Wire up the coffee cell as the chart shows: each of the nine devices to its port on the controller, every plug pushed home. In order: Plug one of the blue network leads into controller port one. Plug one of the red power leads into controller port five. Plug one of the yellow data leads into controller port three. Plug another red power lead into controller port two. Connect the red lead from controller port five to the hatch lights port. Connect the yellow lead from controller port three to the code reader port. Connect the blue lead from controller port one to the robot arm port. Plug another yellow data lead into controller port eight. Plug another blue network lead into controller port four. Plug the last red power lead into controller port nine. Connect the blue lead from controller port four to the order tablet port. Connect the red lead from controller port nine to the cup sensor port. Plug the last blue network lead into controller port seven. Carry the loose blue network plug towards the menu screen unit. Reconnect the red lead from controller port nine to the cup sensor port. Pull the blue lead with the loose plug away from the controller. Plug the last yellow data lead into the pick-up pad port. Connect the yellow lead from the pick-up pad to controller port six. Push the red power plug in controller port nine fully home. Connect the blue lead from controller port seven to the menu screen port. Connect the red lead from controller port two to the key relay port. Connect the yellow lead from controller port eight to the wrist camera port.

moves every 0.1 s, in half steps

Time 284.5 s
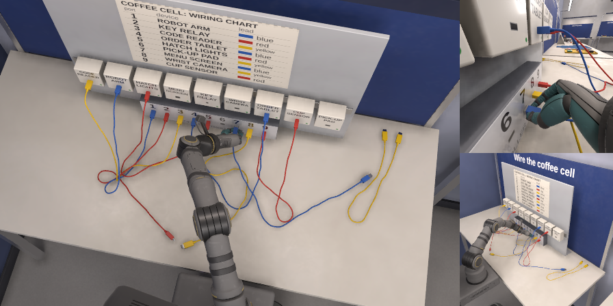C568 R503923438519570569597500474002t512529604i513550605m506537553e487855345

hold
R502500514i507469483
hold
R501500508
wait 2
R501502506t505522490i505475488
R500502503t502508497i502491497
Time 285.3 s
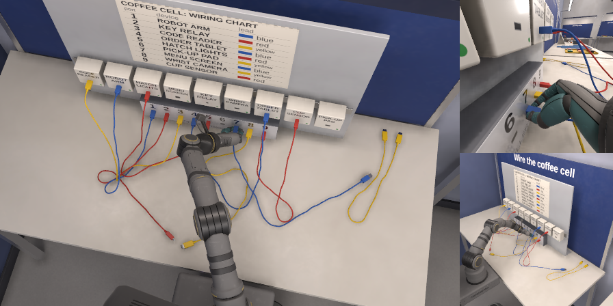C568 R503923439519570569597500474002t512530604i513551606m506537553e487855345

R500502500t500499500i500501500
R500500497t500499500i500501500
R500500490t500498500i500501500
R499500482t500498500i500501500
R497498475t500494500i499504499m500500501
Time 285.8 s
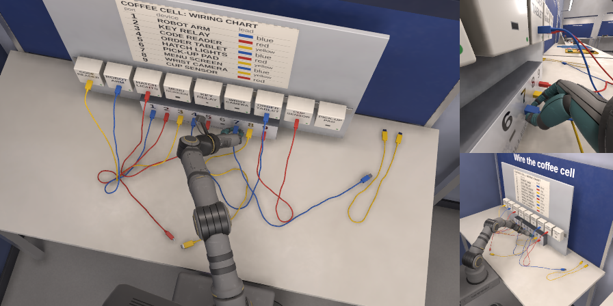C568 R502923438518570569597500474006t512527604i513554606m506537553e487854345

R498498473t500493500i499506499m500498503
R499498479i500504500m500499506
R501498486
R502498491t501499501m500500505
Rm500500502
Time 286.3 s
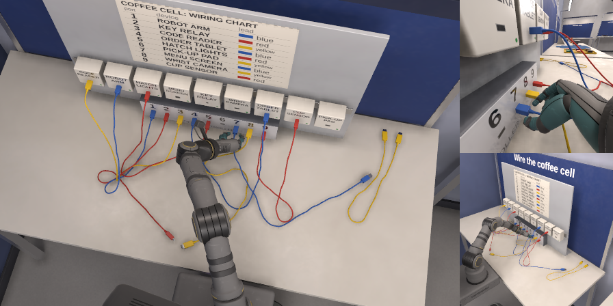C568 R502923434518570569597500475015t512520604i513559606m506536559e487850343

R501500498m500500502
Rm500500502
hold
Rm500501501
R498490486
R492472464e491464473
R486458433
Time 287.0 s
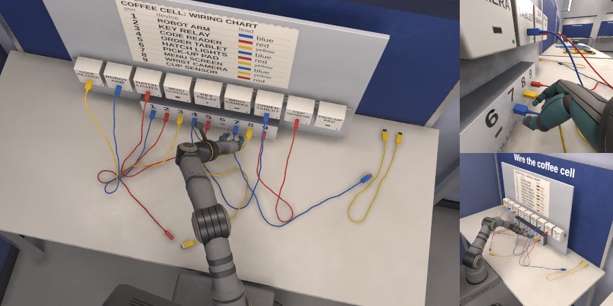C568 R501922431518570569597500474015t513520605i513559606m506537562e486848341

R478456405
R476466383
R478480372500502500500
R498492372498506499500
R530498379500514497500
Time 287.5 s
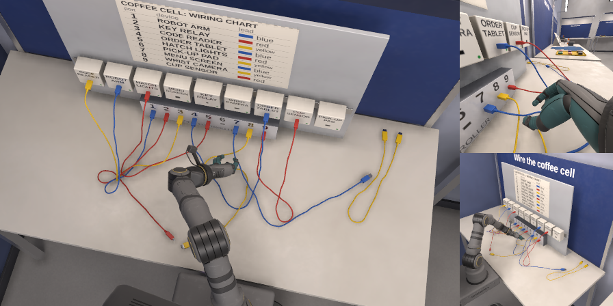C568 R497915411518569570597500475015t513520605i513559606m506537562e486833326

R567502400501520498500
R599502427501526498500
R619504450500528500500
R629502463501530498500
R631502467503530500500
